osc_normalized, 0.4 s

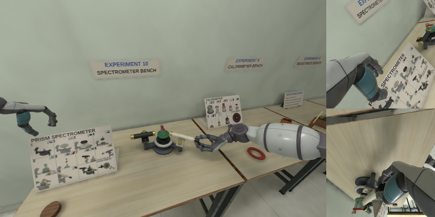R 646 -330 1010, 50 87 -4, -24 10 -96, 16, tips 21 41 153, 33 77 154, 9 79 154. L 663 517 1207, 0 0 -100, -94 34 0, 52, tips 21 -22 153, 33 -94 154, 9 -95 154. Base. Head -9 29. Camera 145 -13 1555, 87 -13 -48, -15 -99 0

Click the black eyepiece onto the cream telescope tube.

[0.018, 0.028, -0.003, 0.000, 0.000, 0.000, 0.99, 0.000, 0.000, 0.000, 0.000, 0.000, 0.000, 0.000, 0.000, 0.000, 0.000, 0.000, 0.000, 0.000, 0.000, 0.000, 0.12, 0.000, 0.000, 0.000, 0.000, 0.000, 0.000, 0.000, 0.000, 0.000, 0.000, 0.000, 0.000, 0.000, 0.000]
